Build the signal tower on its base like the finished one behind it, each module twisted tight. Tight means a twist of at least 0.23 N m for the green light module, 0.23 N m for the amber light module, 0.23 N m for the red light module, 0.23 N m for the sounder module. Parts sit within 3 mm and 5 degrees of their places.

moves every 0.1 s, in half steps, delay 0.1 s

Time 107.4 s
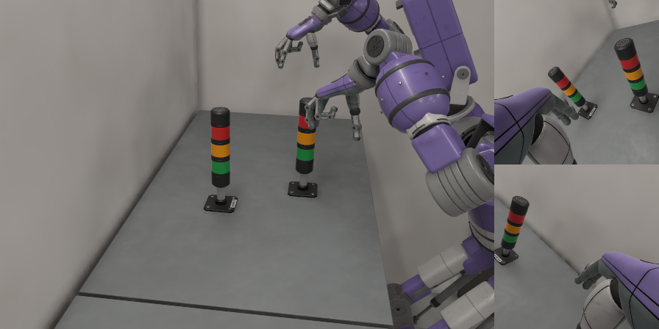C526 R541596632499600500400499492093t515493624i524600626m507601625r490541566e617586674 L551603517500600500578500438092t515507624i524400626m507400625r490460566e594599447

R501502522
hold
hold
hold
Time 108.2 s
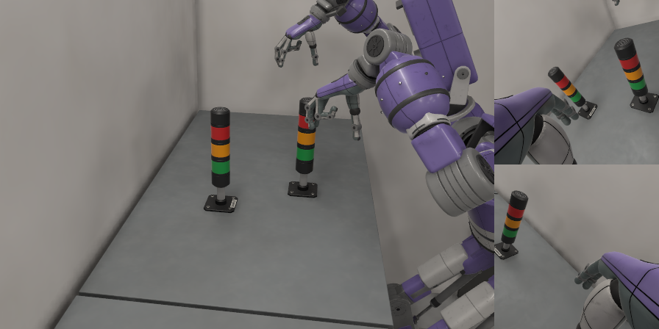C526 R541596637500600499401500489093t515493624i524600626m507601625r490541566e618589675 L551603517500600500578500438092t515507624i524400626m507400625r490460566e594599447

hold
hold
hold
hold
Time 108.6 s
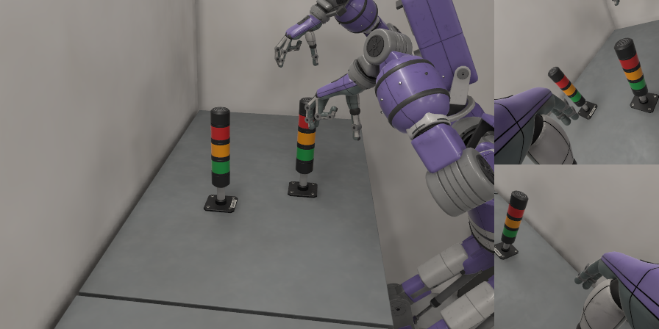C526 R541596637500600499401500489093t515493624i524600626m507601625r490541566e618589675 L551603517500600500578500438092t515507624i524400626m507400625r490460566e594599447

done
